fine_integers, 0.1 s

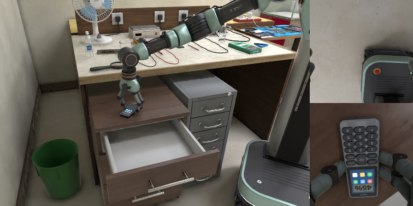R 346 -720 126, 0 0 -100, 0 100 0, 41, tips 0 -29 145, 12 30 146, -12 30 146. L 432 237 172, 0 0 -100, 0 -100 0, 126, tips 0 75 145, 12 -74 147, -12 -74 147. Camera 1111 -244 660, -79 -37 -49, -43 90 2
34568,-72049,12620,-15,31409,74,4118,0,-2870,14508,1151,2958,14622,-1152,2959,14620,43206,23686,17164,-31394,1,31,12610,0,7515,14544,1151,-7410,14652,-1152,-7409,14652

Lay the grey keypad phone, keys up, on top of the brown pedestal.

34505,-72142,12571,-14,31415,48,2622,0,-1270,14009,1152,1654,14323,-1151,1657,14321,43205,23693,17158,-31405,0,15,12610,0,7515,14544,1152,-7410,14652,-1151,-7409,14652
